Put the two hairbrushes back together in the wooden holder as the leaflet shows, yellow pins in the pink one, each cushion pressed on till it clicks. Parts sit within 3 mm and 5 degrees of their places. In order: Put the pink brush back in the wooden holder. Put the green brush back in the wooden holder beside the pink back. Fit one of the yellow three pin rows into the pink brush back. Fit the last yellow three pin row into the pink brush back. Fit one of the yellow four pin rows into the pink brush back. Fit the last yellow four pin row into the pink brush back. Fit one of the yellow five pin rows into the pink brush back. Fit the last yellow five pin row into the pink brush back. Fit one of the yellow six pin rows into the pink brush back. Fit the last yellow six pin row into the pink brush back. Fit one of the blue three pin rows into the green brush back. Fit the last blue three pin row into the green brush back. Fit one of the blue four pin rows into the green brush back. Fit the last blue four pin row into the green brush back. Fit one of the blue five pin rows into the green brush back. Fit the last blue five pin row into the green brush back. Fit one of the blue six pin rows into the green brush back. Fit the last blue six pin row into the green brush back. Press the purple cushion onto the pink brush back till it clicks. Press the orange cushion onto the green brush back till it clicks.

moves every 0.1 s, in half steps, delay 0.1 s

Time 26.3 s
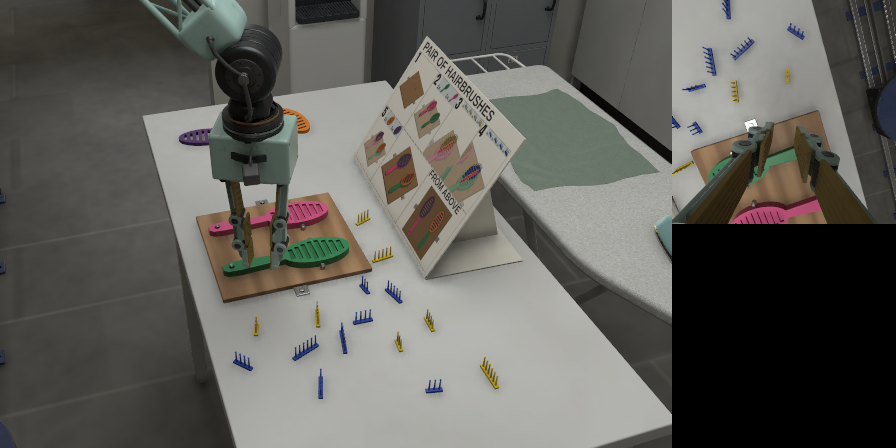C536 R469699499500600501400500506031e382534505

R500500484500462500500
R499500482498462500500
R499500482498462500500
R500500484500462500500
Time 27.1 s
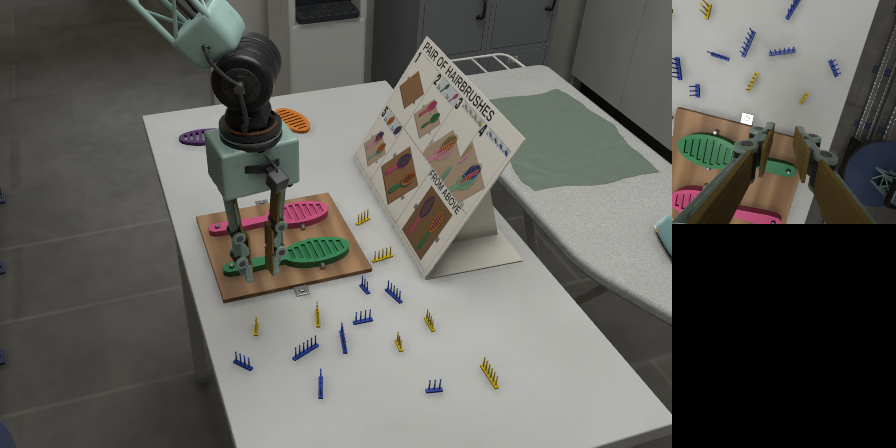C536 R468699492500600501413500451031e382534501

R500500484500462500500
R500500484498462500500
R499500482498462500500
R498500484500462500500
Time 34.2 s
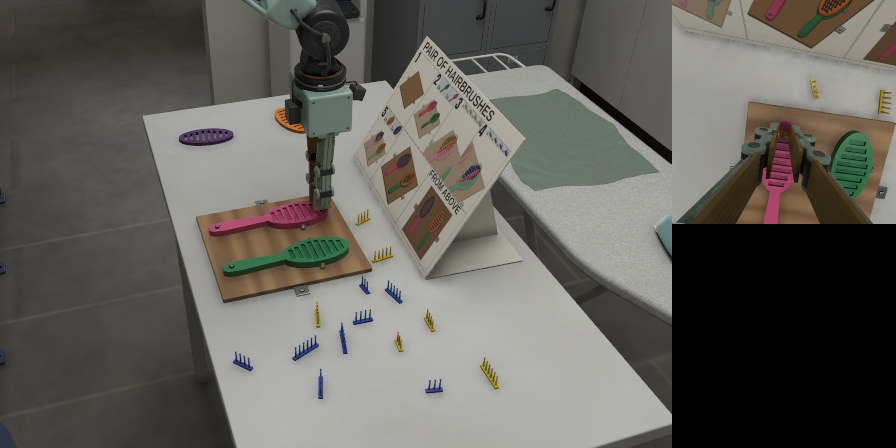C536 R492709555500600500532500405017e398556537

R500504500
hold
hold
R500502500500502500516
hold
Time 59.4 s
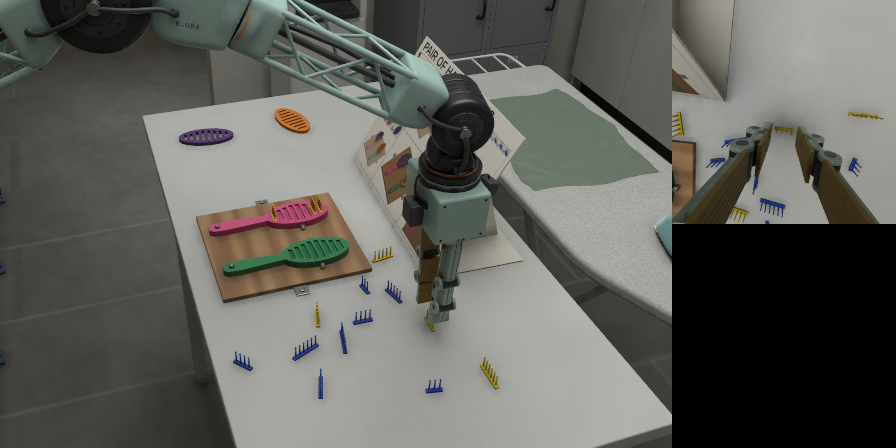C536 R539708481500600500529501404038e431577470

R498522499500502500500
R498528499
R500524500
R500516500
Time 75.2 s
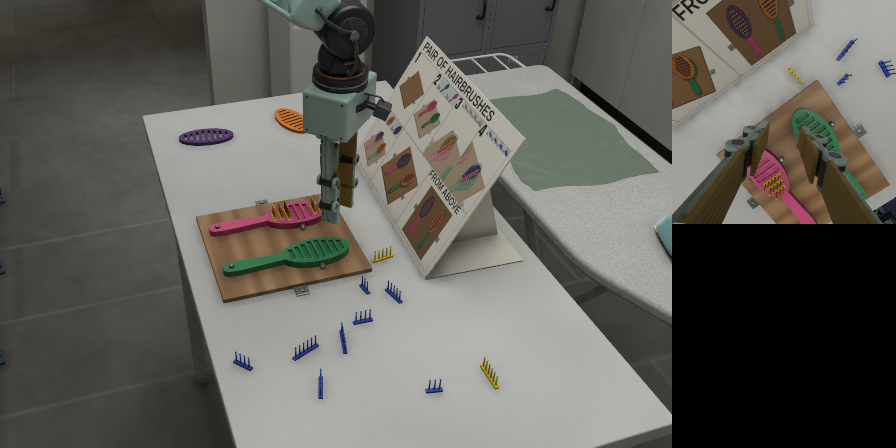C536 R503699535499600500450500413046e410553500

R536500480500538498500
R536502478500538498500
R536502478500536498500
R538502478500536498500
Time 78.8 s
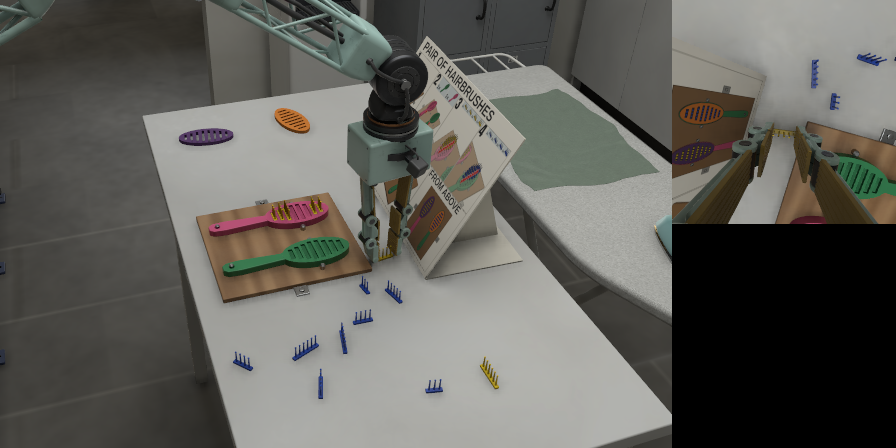C536 R522712524500600500410500456033e422570495

R495448503
R491440506500498502500
R485450512500490502500
R480468519500480502500
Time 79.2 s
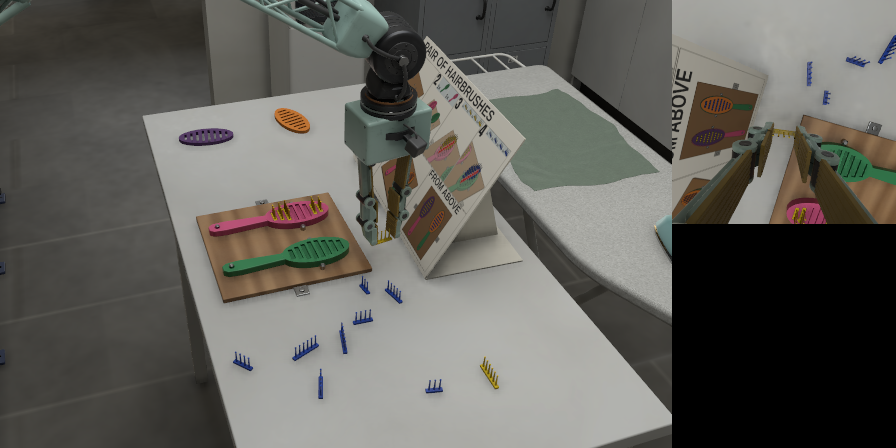C536 R520701525501600501412501453033e418563494

R473484523499470502500
R473492523499466502500
R471496524500464500500
R471498524500462500500
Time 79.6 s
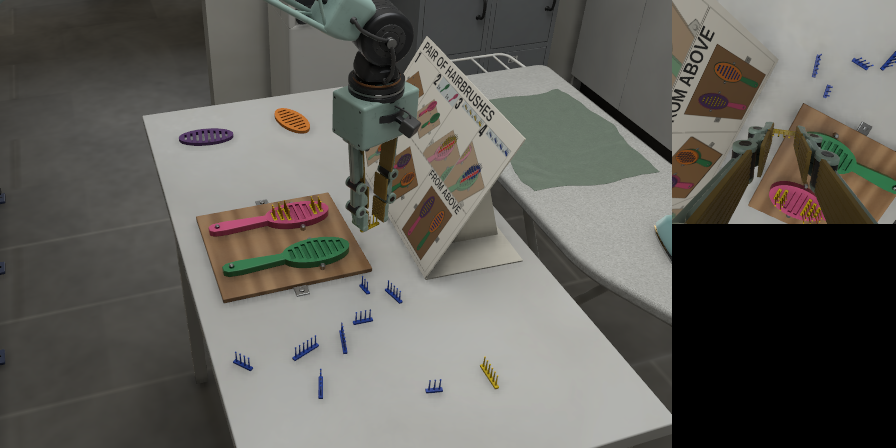C536 R514699530500600500426500433033e415558497

R471500526500462502500
R473500525500464502500
R471500524500464502500
R471498524500462500500
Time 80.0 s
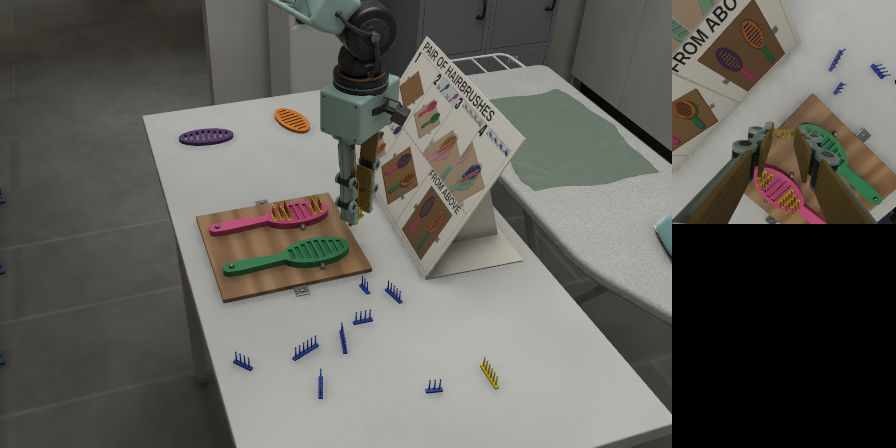C536 R508699535500600500447500415033e411555500

R471500526500462500500
R471500524500464502500
R471500524500464502500
R471500524500462502500
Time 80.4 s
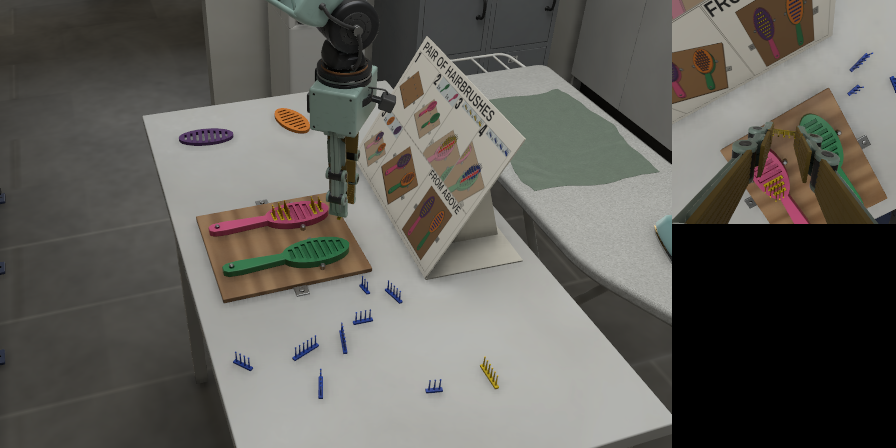C536 R501699540500600500473500404033e408552503

R471500526500462502500
R471498524500464502500
R471500524500464500500
R471500524500462500500
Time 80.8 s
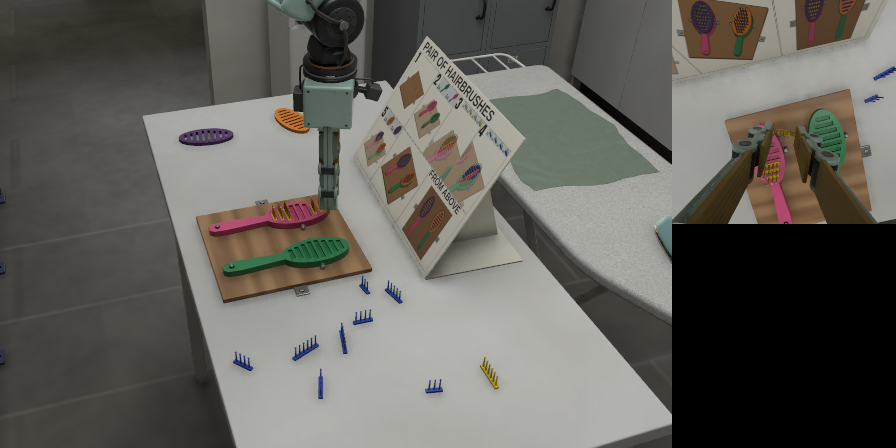C536 R495699545500600500500500400033e404549506

R471502524500462502500
R471504524500464502500
R471508524500470502500
R473512523500478502500
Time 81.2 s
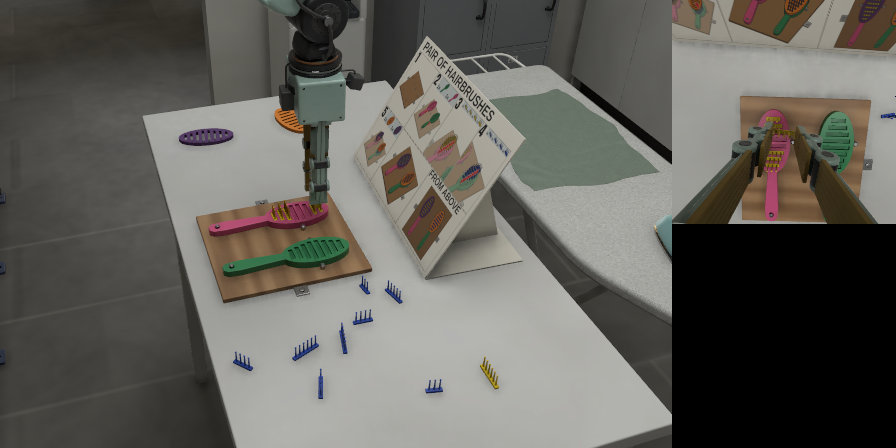C536 R489700550500600500526500404033e402547509

R482516519500488502500
R490516511
R495512503
R498504500
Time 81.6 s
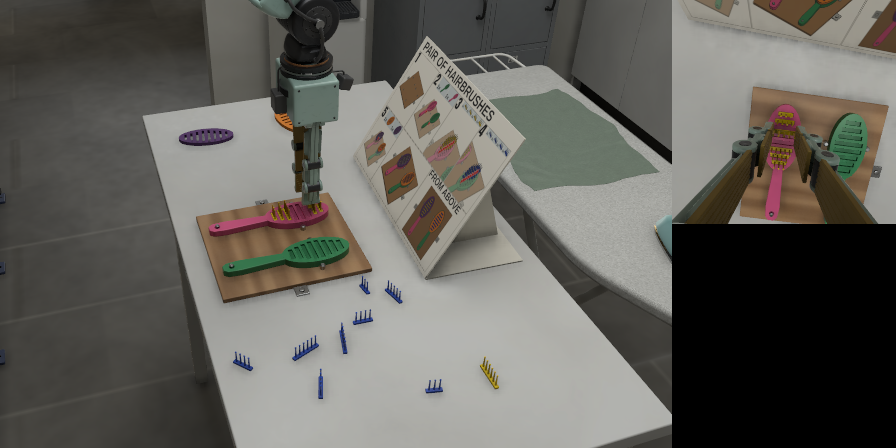C536 R486703553499600500532500405033e401548511

hold
hold
hold
R500508500500500498500
R500516500
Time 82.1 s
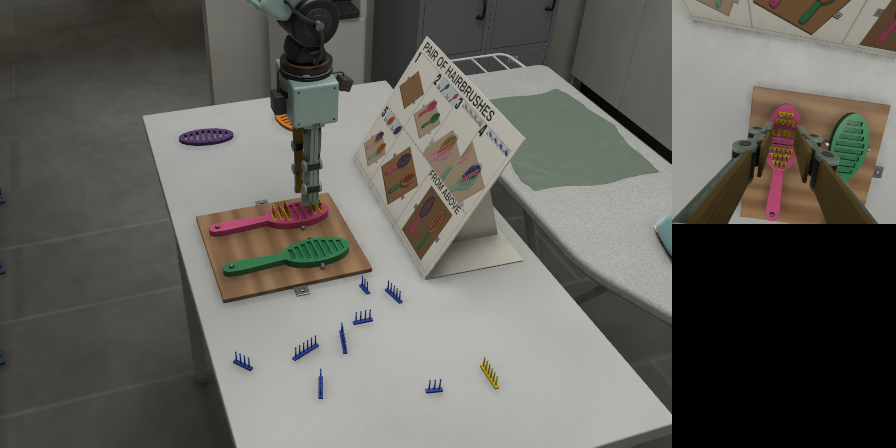C536 R486703553499600500531501405033e401548511

R500518500
R500514500
R500512500
R500512500
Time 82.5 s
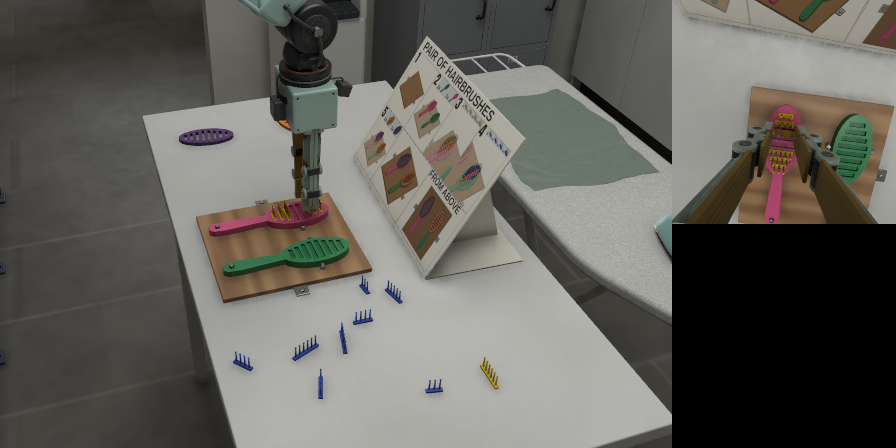C536 R486706553500600500532500405033e402550512

R500510500
R500508500
hold
hold
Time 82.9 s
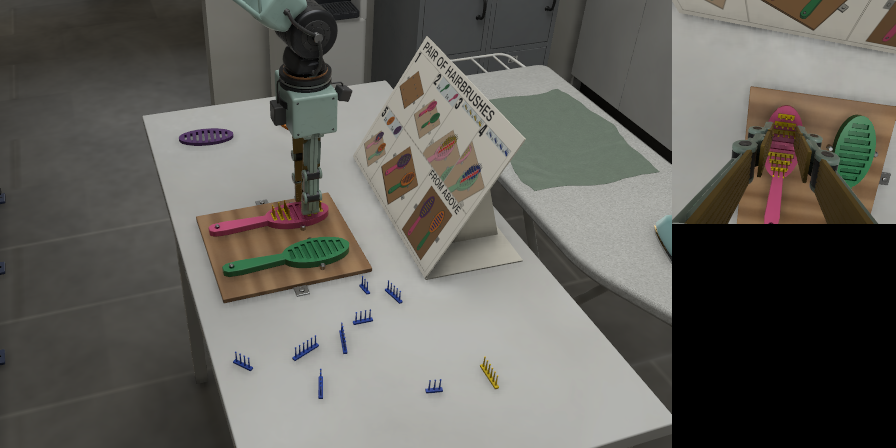C536 R486708553500600500532500405033e403551512

R500502500500500500516
hold
hold
hold
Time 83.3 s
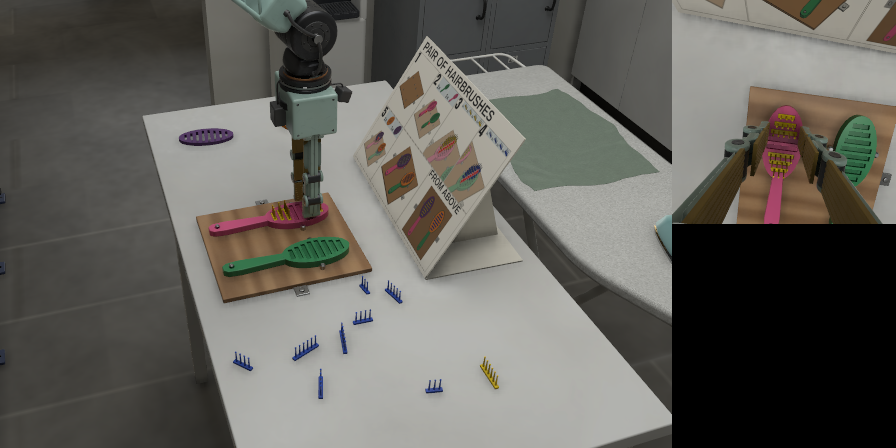C536 R486708553500600500532500405049e403551512

hold
hold
R500486500
R503470497
R513452480
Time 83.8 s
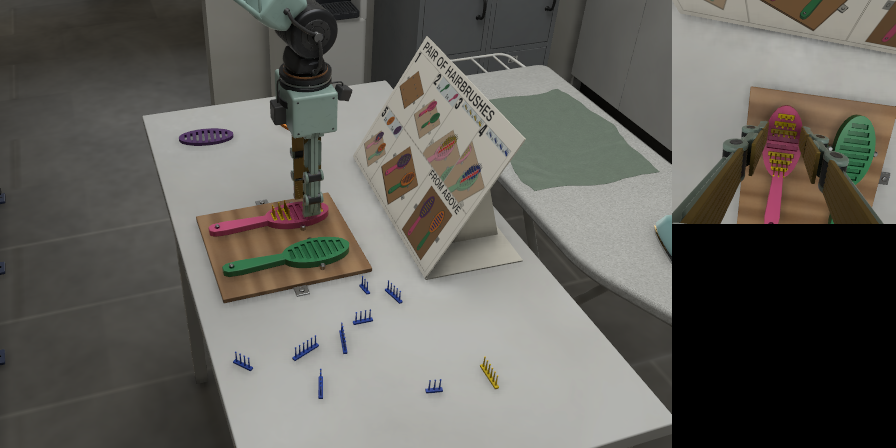C536 R486705553500600500532500405049e402549512

R527450462
R544464437
R556486422
R564502411
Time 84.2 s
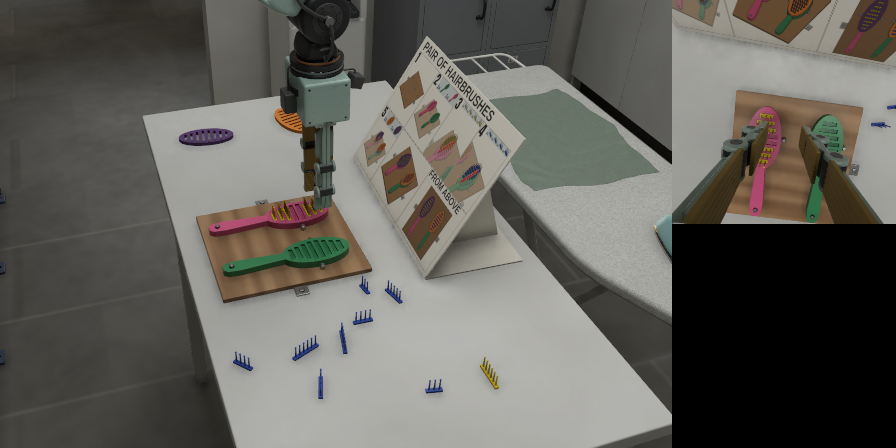C536 R495697541500600500532500405049e404548504

R564504411
R562500412
R562504412
R564504411498498499500
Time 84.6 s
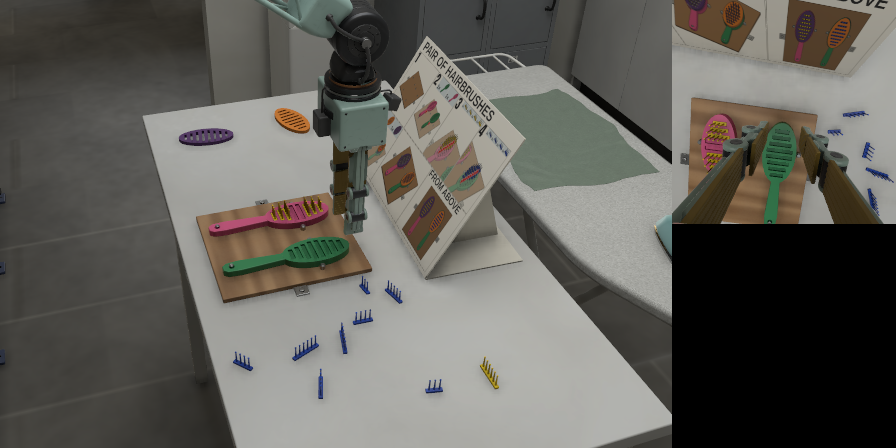C536 R508698523499600501532501405049e412553493

R564502411
R563502414
R563502414499500496503
R562502412
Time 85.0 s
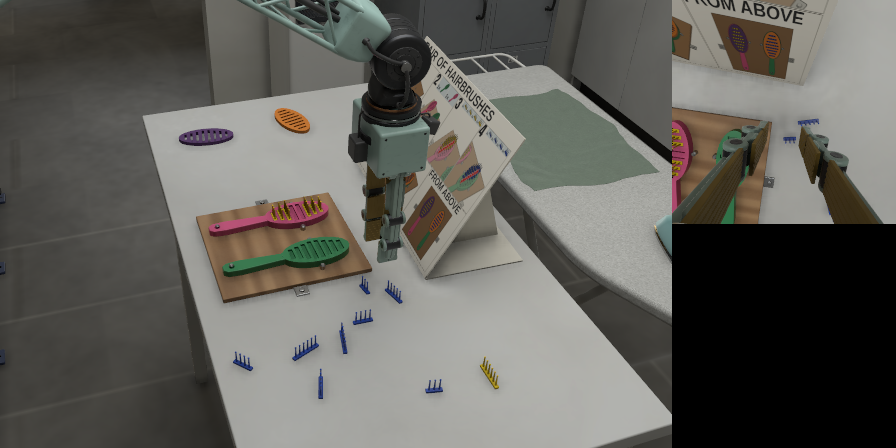C536 R522698504499600501533501405049e420560482

R564504411
R562502412
R562504412
R562502412
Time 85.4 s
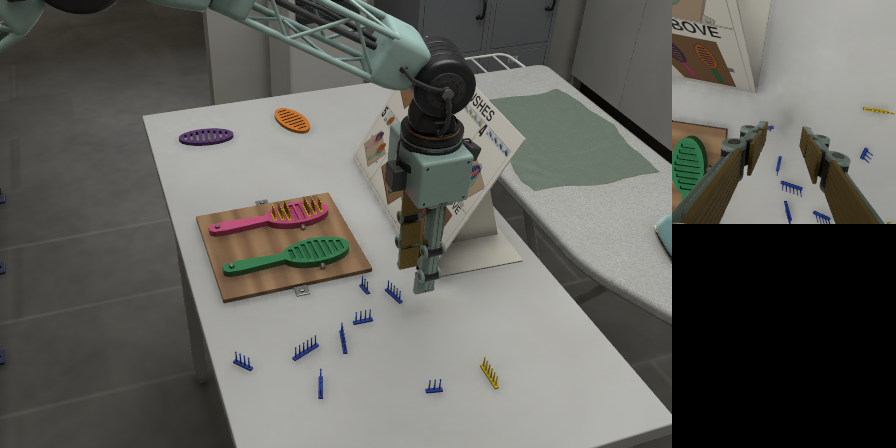C536 R535698485499600501533501405052e427570472

R565502413
R565504413
R563506414
R561510416
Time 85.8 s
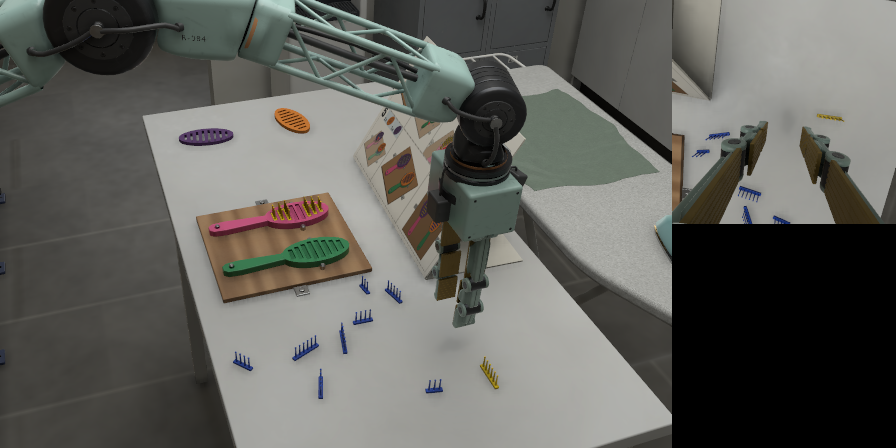C536 R549699467499600501533501406052e435585461

R558516421
R547532441
R529544462
R514540484
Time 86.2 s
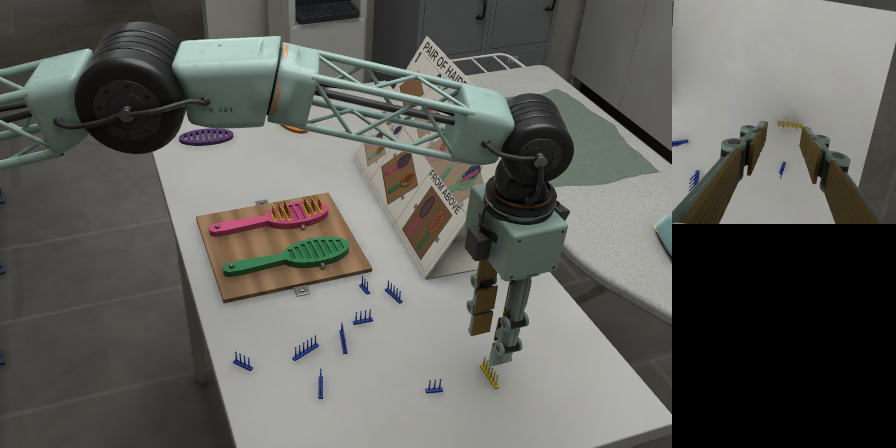C536 R558704453499600501533501405052e442605453

R507526496
hold
hold
hold
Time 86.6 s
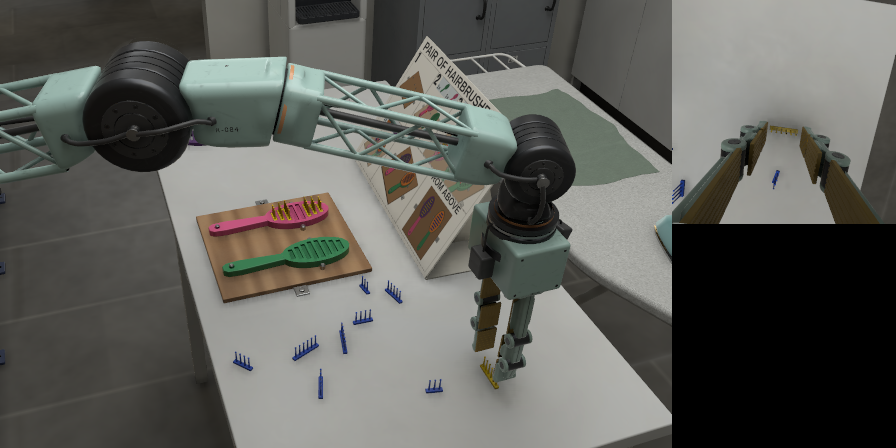C536 R559708453500600500533500405052e442606454

hold
R498514500
R498524499
R498528499
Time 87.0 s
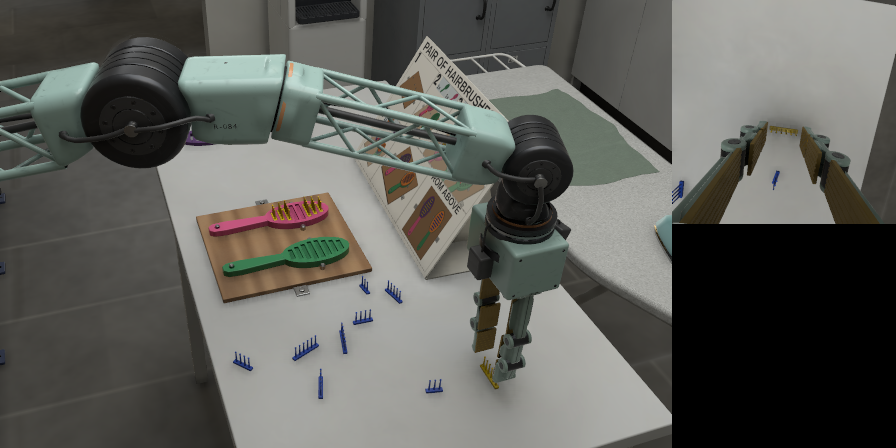C536 R559710453500600500533500405052e442606454

R500522500
R500514500
R500512500
hold
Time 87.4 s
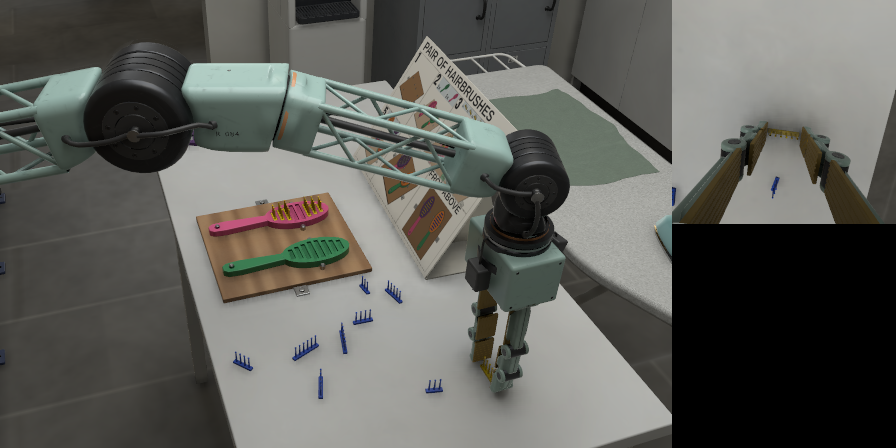C536 R559714453500600500533500405052e443607453

hold
hold
R500500500500500500460
R500500500500500500460
